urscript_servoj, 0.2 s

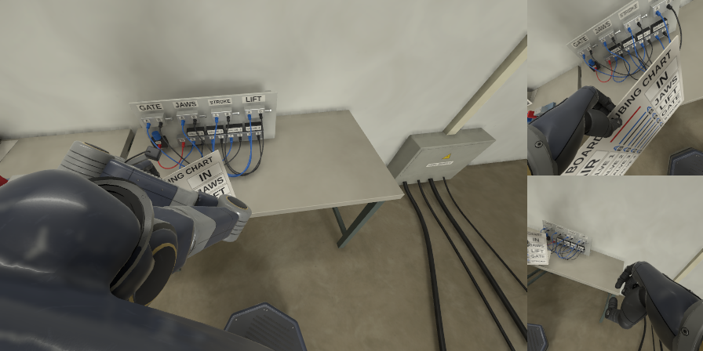R joints 82 82 -36 61 113 -113 -31, 382 -477 1433, 1 44 -90, 82 51 26, 10, tips 18 30 106, 17 65 108, 7 44 74, -10 40 66, -21 39 59. L joints 10 39 73 123 -15 -115 -46, 256 466 1170, 0 -20 -98, -69 -70 14, 0, tips 16 -42 124, 19 -56 125, 3 -50 125, -11 -46 119, -27 -51 110. Torso joints 820. Base. Head 28 52. Camera 99 34 1675, 54 29 -79, 47 -88 0
servoj([1.4263, 1.4397, -0.6348, 1.0588, 1.9715, -1.9639, -0.5479]) # right
rq_move(229) # right
set_thumb([0.018, 0.030, 0.106]) # right
set_index([0.017, 0.065, 0.108]) # right
set_middle([0.007, 0.044, 0.074]) # right
set_ring([-0.010, 0.040, 0.066]) # right
set_little([-0.021, 0.039, 0.059]) # right
servoj([0.1727, 0.6733, 1.2782, 2.1536, -0.2606, -2.0070, -0.7984]) # left
rq_move(255) # left
set_thumb([0.016, -0.042, 0.124]) # left
set_index([0.019, -0.056, 0.125]) # left
set_middle([0.003, -0.050, 0.125]) # left
set_ring([-0.011, -0.046, 0.119]) # left
set_little([-0.027, -0.051, 0.110]) # left
set_torso([0.820])
set_base([0.000, 0.000, 0.0000])
set_head([0.4872, 0.9092])

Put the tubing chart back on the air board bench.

servoj([1.4267, 1.4382, -0.6352, 1.0582, 1.9710, -1.9640, -0.5495]) # right
rq_move(230) # right
set_thumb([0.018, 0.029, 0.106]) # right
set_index([0.018, 0.064, 0.108]) # right
servoj([0.0503, 0.6820, 1.2768, 2.1328, -0.2775, -2.0098, -0.8123]) # left
set_thumb([0.010, -0.076, 0.104]) # left
set_index([0.020, -0.032, 0.112]) # left
set_middle([0.005, -0.038, 0.118]) # left
set_ring([-0.011, -0.044, 0.118]) # left
set_base([0.000, 0.000, 0.0001])
